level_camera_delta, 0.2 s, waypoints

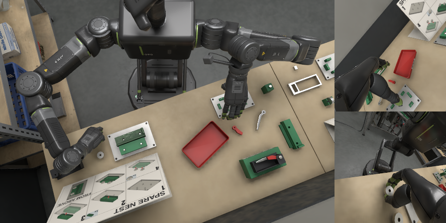R -312 991 116, 0 100 0, 42 0 91, 21, tips 14 28 124, 24 63 125, 6 64 124, -10 43 56, -22 42 51. L 212 805 231, 0 100 0, 0 0 100, 96, tips 15 12 123, 21 -106 124, 4 -106 125, -13 -107 122, -28 -104 102. Base. Camera 1009, 0 97 23, 100 0 0

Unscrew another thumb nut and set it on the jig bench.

R500502500500500500499t500499500i500500500m500500500r500500500l501499501 L500500500 B500500500
